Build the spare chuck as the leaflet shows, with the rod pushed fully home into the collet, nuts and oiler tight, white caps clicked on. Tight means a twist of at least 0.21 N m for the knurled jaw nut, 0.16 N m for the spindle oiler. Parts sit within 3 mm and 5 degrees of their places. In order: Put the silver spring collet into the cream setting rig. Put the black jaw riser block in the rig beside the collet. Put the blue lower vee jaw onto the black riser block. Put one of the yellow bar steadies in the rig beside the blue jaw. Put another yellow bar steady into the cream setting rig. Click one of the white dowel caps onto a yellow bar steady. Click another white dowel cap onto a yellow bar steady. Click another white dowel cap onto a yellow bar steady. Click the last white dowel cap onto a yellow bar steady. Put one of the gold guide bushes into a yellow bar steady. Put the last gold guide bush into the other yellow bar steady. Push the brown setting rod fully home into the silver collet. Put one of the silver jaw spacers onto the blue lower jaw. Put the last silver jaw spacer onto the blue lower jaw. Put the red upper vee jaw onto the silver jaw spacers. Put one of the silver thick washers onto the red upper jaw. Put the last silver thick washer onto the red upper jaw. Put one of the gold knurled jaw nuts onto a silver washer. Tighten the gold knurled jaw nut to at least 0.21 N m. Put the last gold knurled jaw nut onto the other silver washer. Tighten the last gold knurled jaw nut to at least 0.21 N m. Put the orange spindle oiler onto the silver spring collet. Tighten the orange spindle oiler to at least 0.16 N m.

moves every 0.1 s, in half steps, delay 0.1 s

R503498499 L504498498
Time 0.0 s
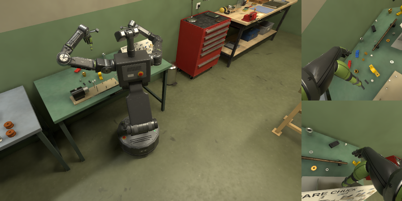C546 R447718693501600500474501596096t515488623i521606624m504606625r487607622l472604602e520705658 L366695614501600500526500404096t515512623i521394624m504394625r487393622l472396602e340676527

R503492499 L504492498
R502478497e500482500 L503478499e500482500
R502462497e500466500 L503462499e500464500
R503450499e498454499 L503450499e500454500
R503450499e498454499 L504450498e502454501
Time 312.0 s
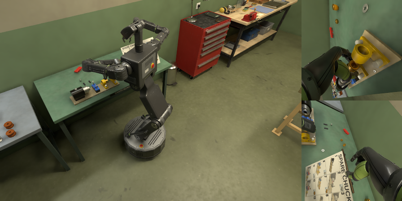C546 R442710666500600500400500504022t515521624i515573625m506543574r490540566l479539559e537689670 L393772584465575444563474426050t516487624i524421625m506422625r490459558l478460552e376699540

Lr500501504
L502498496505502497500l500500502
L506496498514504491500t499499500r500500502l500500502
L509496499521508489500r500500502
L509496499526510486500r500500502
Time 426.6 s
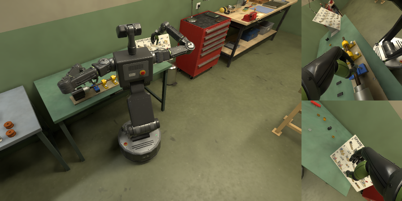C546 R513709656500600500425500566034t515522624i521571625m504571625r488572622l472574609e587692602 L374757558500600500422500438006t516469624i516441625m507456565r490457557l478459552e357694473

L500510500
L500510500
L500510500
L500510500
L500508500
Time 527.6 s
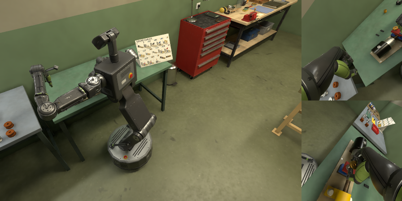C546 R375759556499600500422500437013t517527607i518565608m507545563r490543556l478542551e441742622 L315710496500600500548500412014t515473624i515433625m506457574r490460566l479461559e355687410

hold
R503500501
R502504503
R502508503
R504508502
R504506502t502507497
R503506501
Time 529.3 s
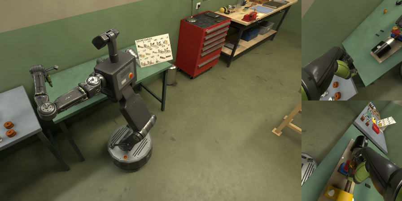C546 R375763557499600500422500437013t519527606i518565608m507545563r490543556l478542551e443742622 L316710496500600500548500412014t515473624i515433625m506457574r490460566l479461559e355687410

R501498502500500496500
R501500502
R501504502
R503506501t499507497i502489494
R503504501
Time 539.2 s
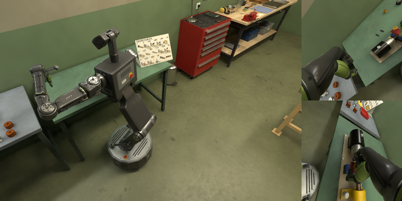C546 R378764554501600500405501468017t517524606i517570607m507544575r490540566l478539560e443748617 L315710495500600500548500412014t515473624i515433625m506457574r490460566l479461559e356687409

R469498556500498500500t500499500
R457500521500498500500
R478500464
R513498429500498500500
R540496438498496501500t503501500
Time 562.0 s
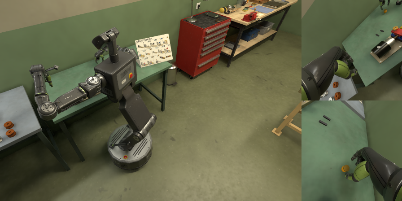C546 R360772664500600500408500460032t515514625i515579625m507544574r490540566l479539559e440725633 L316710496500600500548500412014t515473624i515433625m506457574r490460566l479461559e356687409

R501554502
R500542500
R502522499
R502506499
hold
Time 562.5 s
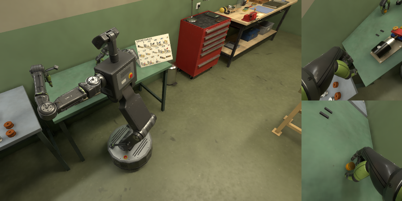C546 R360781665500600500409500459032t515514625i515579625m507544574r490540566l479539559e438728631 L315710496500600500548500412014t515473624i515433625m506457574r490460566l479461559e356687409

Rt500506500i500495500
hold
Ri500495500
Rt500505500i500495500
Ri500495500
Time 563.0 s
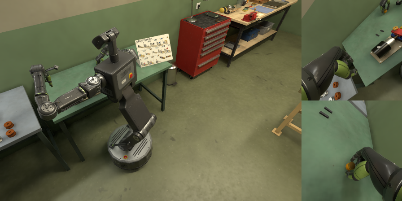C546 R360781665500600500409500459022t515521625i515573625m507544574r490540566l479539559e438727631 L315710496500600500548500412014t515473624i515433625m506457574r490460566l479461559e356687409

Rt500504500i500495500
Rt500505500i500495500
Rt500505500i500495500
Rt500505500i500495500
Rt500502499i500498499
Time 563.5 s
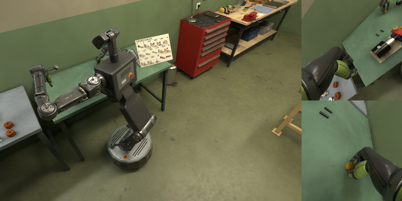C546 R360781665500600500409500459014t515526625i515566626m507544574r490540566l479539559e438727631 L316710496500600500548500412014t515473624i515433625m506457574r490460566l479461559e356687409

Rt500508498i501493498m500500499r500500499l500500499
Rt501514496i502487496m500500497r500500497l500500497
Rt501518495i502483495
Rt501517495m500500497r500500497l501500497
Rm500500497r500500497
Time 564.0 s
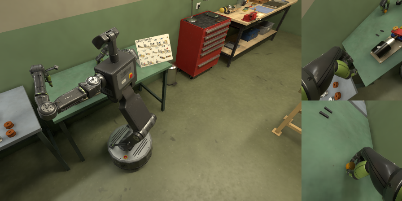C546 R360781665500600500409500459011t515528624i515565625m507544571r490540563l479540556e438727631 L315710496500600500548500412014t515473624i515433625m506457574r490460566l479461559e356687409

Rm500500497r500500497l501500498
Rm500500497r500500497l500500498
R502492499
R502466496m500500497r500501497l500500498
R501440486
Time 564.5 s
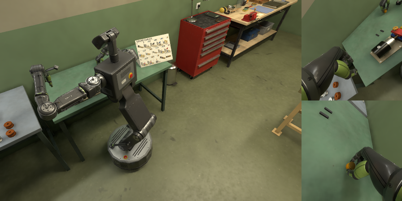C546 R360778665500600500409500459011t515528624i515565625m507544567r490540559l479540553e439727632 L315710496500600500548500412014t515473624i515433625m506457574r490460566l479461559e356687409

R494440455m500500497l500501498
R489454423
R484464404m500501498r500501499e526512501
R482466401
R482468401r499501499l500501499
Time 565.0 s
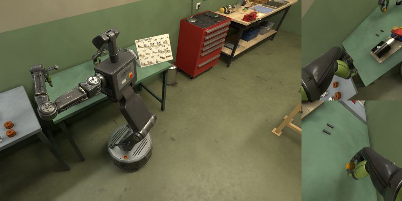C546 R355765642500600501409500459012t515528624i515565625m507545563r490541557l478541551e446729633 L316710496500600500548500412014t515473624i515433625m506457574r490460566l479461559e356687409

R483470403
R483470403
R483470403r500502499
R482472401
R482472401
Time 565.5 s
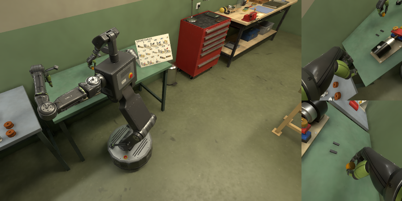C546 R351759617500600500409500459012t515528624i515565625m507545563r490543556l478542551e443732630 L315710496500600500548500412014t515473624i515433625m506457574r490460566l479461559e356687410

R482474401
R482474401
R484476400
R484478400
R484478400
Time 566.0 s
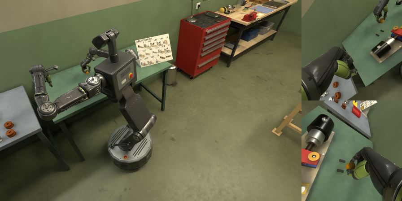C546 R345752590500600500409500459012t515528624i515565625m507545563r490543556l478542551e431734624 L315710496500600500548500412014t515473624i515433625m506457574r490460566l479461559e356687410

R484478400
R484482400
R484482400500502500500
R484482400
R484484400
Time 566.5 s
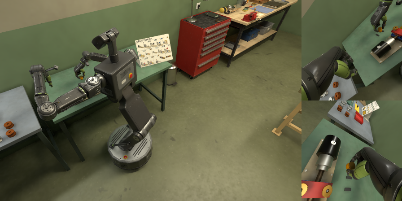C546 R340748562500600500408500460012t515528624i515565625m507545563r490543556l478542551e415734612 L315710496500600500548500412014t515473624i515433625m506457574r490460566l479461559e356687410

R484484400
R486484403
R488486418
R491488438
R496492467
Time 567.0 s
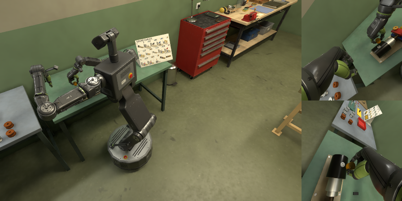C546 R335744537500600500408500460012t515528624i515565625m507545563r490543556l478542551e403732597 L315710496500600500548500412014t515473624i515433625m506457574r490460566l479461559e355687410

R502496492498500501500
hold
hold
hold
hold
R502510499
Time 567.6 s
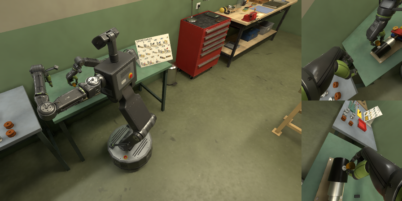C546 R335744537500600499408500460012t515528624i515565625m507545563r490543556l478542551e402732596 L315710496500600500548500412014t515473624i515433625m506457574r490460566l479461559e355687410

R502522499
R503516501
hold
hold
hold
hold
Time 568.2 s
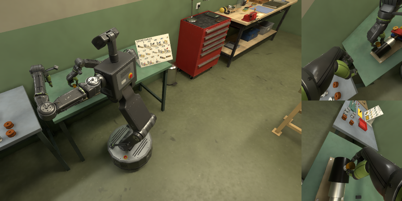C546 R335748536500600499408500460012t515528624i515565625m507545563r490543556l478542551e403734596 L315710496500600500548500412014t515473624i515433625m506457574r490460566l479461559e355687410

R504498502
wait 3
R503500501
R503504501
R504508502
R504508502
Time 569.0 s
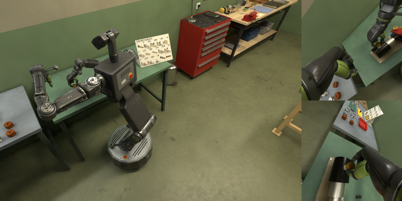C546 R335749536500600499408499460012t515528624i515565625m507545563r490543556l478542551e404734597 L315710496500600500548500412014t515473624i515433625m506457574r490460566l479461559e355687410

R503508501
R503510501
R503508501
hold
R504496502
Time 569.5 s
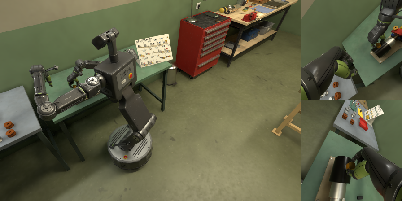C546 R335751536499600499408499460012t515528624i515565625m507545563r490543556l478542551e405735596 L315710496500600500548500412014t515473624i515433625m506457574r490460566l479461559e355687410

hold
hold
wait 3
R502498503500516500500
R502498503500530500500
R504498502500536500500
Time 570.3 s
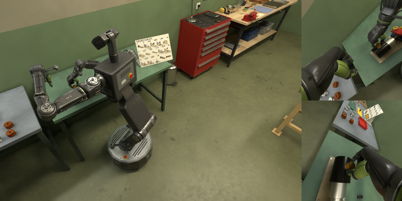C546 R335751536500600499404499470012t515528624i515565625m507545563r490543556l478542551e404736595 L315710496500600500548500412014t515473624i515433625m506457574r490460566l479461559e355687410

R504498502500536500500e489494490
R504498502500536500500e485482498
R505498504502538499500e483476499
R505498504502538499500e481474495
R505498504500534500500e481476495
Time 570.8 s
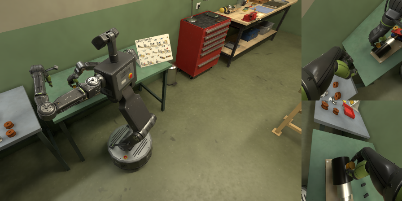C546 R335751536499600499400499505011t515529624i515565625m507545563r490543556l478542551e401732594 L315710496500600500548500412014t515473624i515433625m506457574r490460566l479461559e355687410

R505498504500522500500
hold
hold
hold
R504498502500500500500
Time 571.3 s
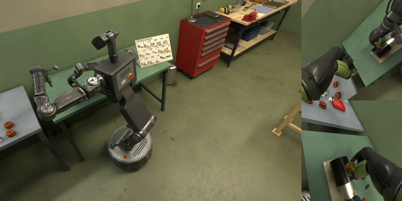C546 R335751537499600499401499514012t516529624i515565625m507545563r490543556l478542551e400731594 L315710496500600500548500412014t515473624i515433625m506457574r490460566l479461559e355687410

hold
Rt500515496i503482494
hold
Rt500509498i502489497
Rt500502500i500498500
Rt500499500i500502500
Rt500497500i500503500
R503498501
hold
R502496492m500500501r500499501l500500501
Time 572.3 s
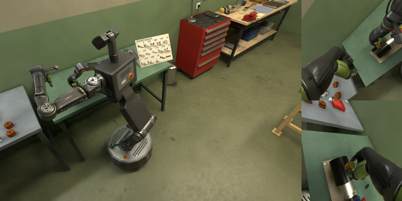C546 R335751537499600499401499514017t516525624i515569625m507545563r490543556l478542551e400731593 L315710496500600500548500412014t515473624i515433625m506457574r490460566l479461559e355687410

R502498476m500499505r500498504l500499504e485482490
R506498471m499500506r500499503l501497504e480470494
R518496480502498499500t499500500m499500506r500498506l500499504e486472504
R525498506500496500500m500500502r500499504l500500502e500478528
R524498551m500500502r500500504l500500502
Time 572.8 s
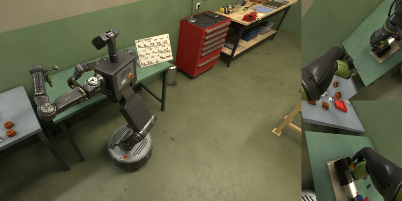C546 R338751533499600499401499512018t515525624i516572626m506545570r490541562l478540556e397725595 L315710496500600500548500412014t515473624i515433625m506457574r490460566l479461559e355687410

R507498573500498500500m500500502r500500502
R478500560502500499500i499492499m500499504r500500502l501500502
R463498508500498500500i499494499m500500502r500500502
R472498449500496500500i499499500m500500502r500500502l500500502e467480457
R497498425m500500501e463462462
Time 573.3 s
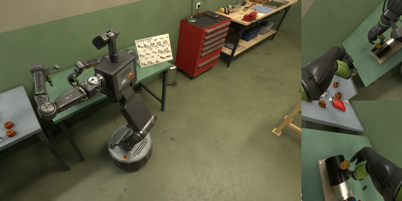C546 R333751536500600499400500510022t508520624i515569626m506544574r490541566l478540559e398723598 L316709497500600500548500412014t515473624i515433625m506457574r490460566l479461559e355687410

R529496447501498502500t505502500l500500501e480460494
R543498497500498500500t505505500l501500501e504478526
R535498554498496501500t501501500e527494556
R509498576
R476500561502500499500i499493499
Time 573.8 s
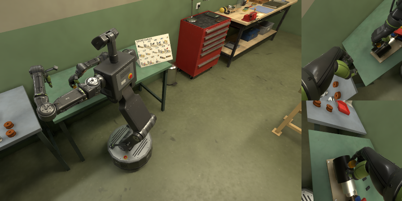C546 R338751540499600500400499507019t515525624i515574626m506544574r490541566l479539560e399717606 L315710496500600500548500412014t515473624i515433625m506457574r490460566l479461559e355688410

R464498506499498498500i500494499
R473498448500498500500i500499500
R499496426501496502500e466478451
R531496446e483474484
R544498499500498500500t504504500e507490519
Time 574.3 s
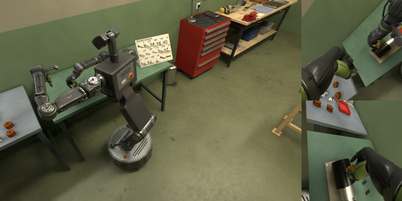C546 R335751531499600500400499504018t514523625i515570626m506544574r490541566l479539560e394713599 L315710496500600500548500412014t515473624i515433625m506457574r490460566l479461559e356687410

R532500558e529500552
R504498577500498500500
R473500560502500499500
R463498504500496500500i500493499
R476496444500496500500i500498499
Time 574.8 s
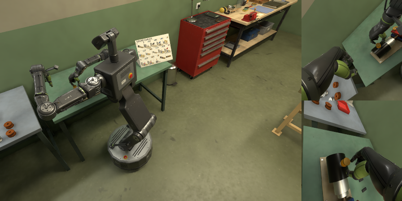C546 R333751541500600499400500501017t515524625i515569626m506544574r490541566l479539560e398713607 L316709497500600500548500412014t515473624i515433625m506457574r490460566l479461559e355687410

R501498425
R534498449498498501500i500501500
R545498501501498502500t504505499e511502519
R530498557501496502500e529496552
R500498574e531496551
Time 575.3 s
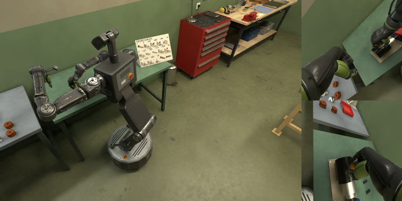C546 R338751535499600499400499498020t516525624i517576626m506544574r490541566l479539560e398713606 L315710495500600501548500412014t515473624i515433625m506457574r490460566l479461559e355687410

R470500558501500497500t500499500i499493499e510492520
R462498502499498498500i499494499
R478496443500498500500
R497496422501498502500i499500500
R504496449
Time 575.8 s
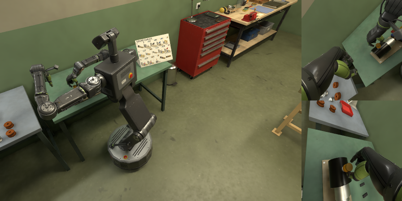C546 R333751532500600500400500496020t514521624i515569625m506544574r490541566l479539560e395712601 L315710496500600500548500412014t515473624i515433625m506457574r490460566l479461559e355688410

R502498485t505507500
Rt501502500
hold
Rt499500500
R504498500
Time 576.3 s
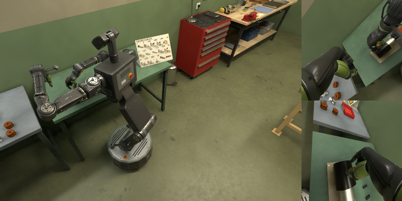C546 R332751532499600500400499497017t516524624i515569625m506544574r490541566l479539560e394713600 L315710497500600500548500412014t515473624i515433625m506457574r490460566l479461559e355687410

R522498498500498500500
R543498502498496501500
R535498535
R513498572500498500500
R481498565501498497500i500498500e519488535
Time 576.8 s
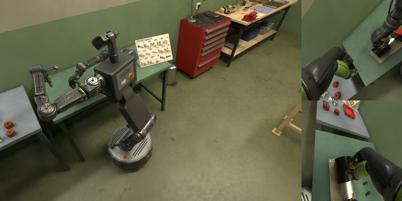C546 R338751538499600499400499494021t515524624i515577626m506544574r490541566l479539560e399714608 L315710496500600500548500412014t515473624i515433625m506457574r490460566l479461559e355687410

R460498531499498498500i500491499
R469496472500498500500
R493498427500498500500i500499500
R525498436501496502500
R546498472t509507500
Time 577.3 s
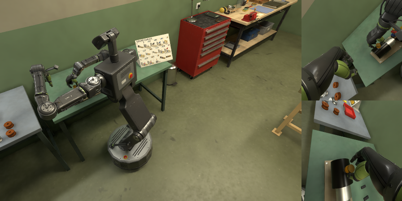C546 R335751531500600499400499491018t514523625i515569626m506544574r490541566l479539560e396713602 L315710496500600500548500412014t515473624i515433625m506457574r490460566l479461559e355688410

R537500531500498500500t503503500
R509498574e534492557
R478498565500498500500e521490534
R459500532502498499500t499500500e496492498
R471498468500496500500e473496463
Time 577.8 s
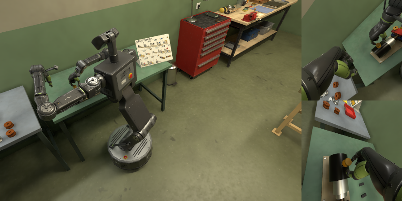C546 R333751542500600499401500489017t515524625i515570626m506544574r490541566l479539560e400712609 L316709497500600500548500412014t515473624i515433625m506457574r490460566l479461559e355687410

R498496427e465498446
R527496437501498502500
R547496474498496501500t509507500
R534500533
R506500576498498501500t501501500
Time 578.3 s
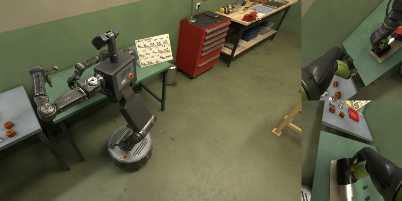C546 R338751535499600498401499485019t516525625i516573626m506544574r490541566l479539560e398713607 L315710495500600500548500412014t515473624i515433625m506457574r490460566l479461559e355687410

R477498563500498500500
R459500529502498499500
R470496466
R499496426500498500500
R528496439500496500500e481496472
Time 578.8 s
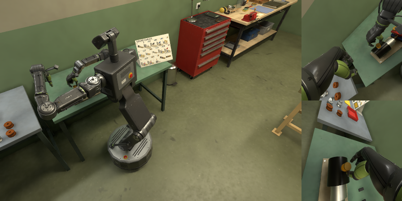C546 R332751536500600499401500484024t507518625i515569626m506544574r490541566l479539560e397713605 L315710497500600500548500412014t515473624i515433625m506457574r490460566l479461559e355687410

R544498476t509508500
R530498534501498502500
R505498570t500501500
R481500558497498499500
R467500522499498498500t499499500
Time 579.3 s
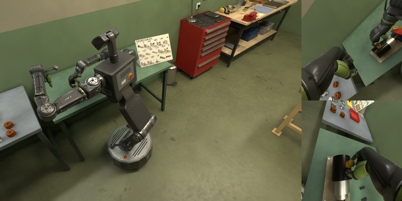C546 R335751541500600499402499481017t515525625i515570626m506544574r490541566l479539560e401712611 L315710496500600500548500412014t515473624i515433625m506457574r490460566l479461559e355687410

R480498467500496500500
R505496431
R528498446501498502500
R540498478501496502500t506506500
R531498505500498500500t502502500
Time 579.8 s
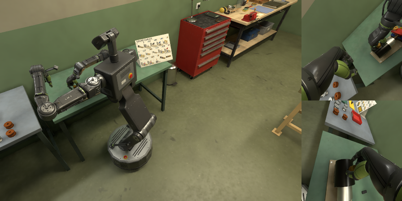C546 R337751532500600500403500478018t515524625i515569626m506544574r490541566l479539560e398713605 L315710496500600500548500412014t515473624i515433625m506457574r490460566l479461559e356687410

R515498510
hold
hold
hold
hold
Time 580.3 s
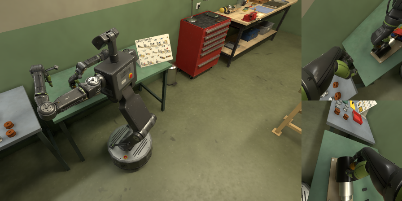C546 R339752533500600499403500478017t516524625i515569626m506544574r490541566l479539560e398713606 L315710496500600500548500412014t515473624i515433625m506457574r490460566l479461559e355687410

R502496499
hold
R503498501
hold
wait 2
R496498535e513494522
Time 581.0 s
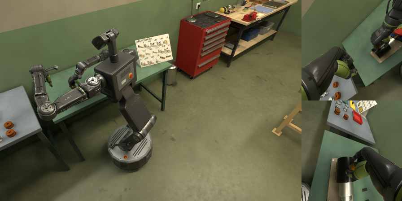C546 R339752532500600499403500478017t516524625i515569626m506544574r490541566l479539560e398713606 L315710496500600500548500412014t515473624i515433625m506457574r490460566l479461559e355687410

R486498567501498502500e525490541
R473498552501498502500t499500499e511488522
R469498514500498500500i499495499e491496489
R486496462e474496464
R512498434500498500500e472502458
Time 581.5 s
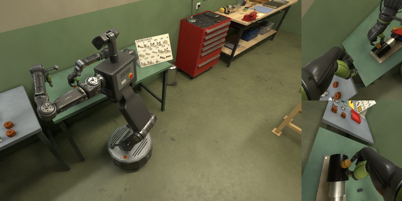C546 R333752538500600499403500476019t512523624i515569625m506544574r490541566l479539560e399711608 L315709497500600500548500412014t515473624i515433625m506457574r490460566l479461559e355687410

R534498452500496500500
R539496491t506505500
R519498542499498503500t502502500
R492498568498496501500
R472500550
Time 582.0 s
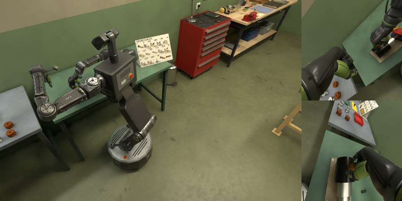C546 R337751538499600499404499472019t516524624i515574626m506544574r490541566l479539560e401712611 L316710496500600500548500412014t515473624i515433625m506457574r490460566l479461559e355687410

R466500513
R487498459500498500500
R515496432500496500500
R538498451500496500500
R540498490501496502500t507506500e507498512
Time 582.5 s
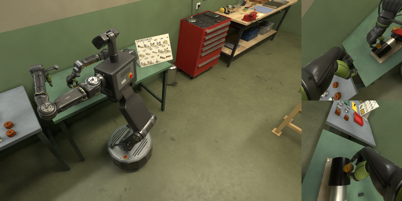C546 R335751533500600499405500470020t512521624i515569625m506544574r490541566l479539560e398713606 L315710497500600500548500412014t515473624i515433625m506457574r490460566l479461559e355688410

R516498542t501502500
R489498567498498501500
R469498549500498500500t499499500i500499500
R465498512
R490496460500496500500
